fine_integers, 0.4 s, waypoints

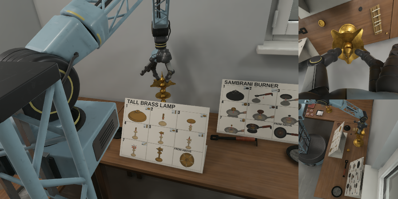R 833 -116 283, -1 0 -100, 42 91 0, 39, tips 0 -32 176, 30 124 157, 0 30 178, -30 124 157. Camera -279 -336 805, 83 23 -50, 22 -97 -7
83326,-11615,28299,-6771,-30603,-8,3925,0,-3209,17581,3034,12439,15730,0,3046,17789,-3034,12423,15706

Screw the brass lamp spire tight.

83300,-11684,28302,5109,-30931,-34,3951,0,-3227,17578,3034,12446,15754,0,3073,17791,-3034,12395,15743
